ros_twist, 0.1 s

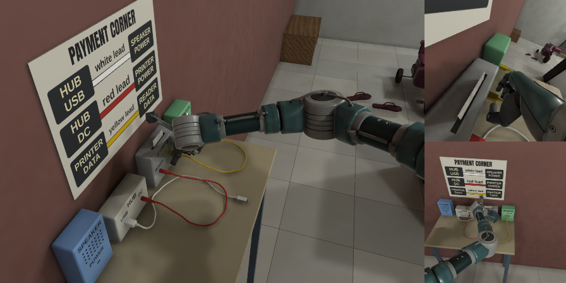R 722 -288 31, 34 4 -94, 12 -99 0, 17, tips 17 24 106, 17 70 108, 6 44 73, -10 41 65, -22 40 57. Base. Camera 286 395 702, 34 -72 -61, -90 -43 0

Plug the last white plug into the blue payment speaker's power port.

twist: {linear: {x: -0.041, y: -0.004, z: 0.076}, angular: {x: 0.00, y: 0.00, z: 0.09}}
gripper: {position: 0.017}
thumb: {thumb_x: 0.000, thumb_y: 0.000, thumb_z: 0.000}
index: {index_x: 0.000, index_y: 0.000, index_z: 0.000}
middle: {middle_x: 0.000, middle_y: 0.000, middle_z: 0.000}
ring: {ring_x: 0.000, ring_y: 0.000, ring_z: 0.000}
little: {little_x: 0.000, little_y: 0.000, little_z: 0.000}
cmd_vel: {linear: {x: 0.000, y: 0.000}, angular: {z: 0.00}}
